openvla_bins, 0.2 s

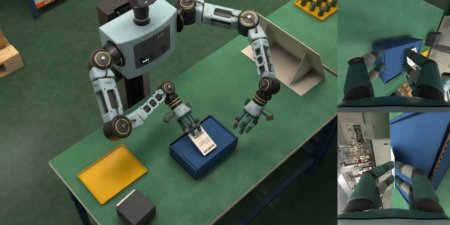R 116 82 1907, 59 80 -5, -30 27 92, 0, tips 19 -4 130, 19 5 131, -19 5 130, -19 -4 131. L 317 67 1888, -45 80 39, -60 5 -80, 39, tips 18 28 131, 19 -28 131, -19 -28 132, -19 28 131. Base. Camera 2500, -1 -61 -80

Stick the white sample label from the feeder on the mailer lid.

133 126 132 128 128 128 0 128 128 128 128 128 128 128 128 128 128 128 128 128 128 128 128 128 128 89 128 128 128 128 128 128 128 128 128 128 128 128 128 128 128
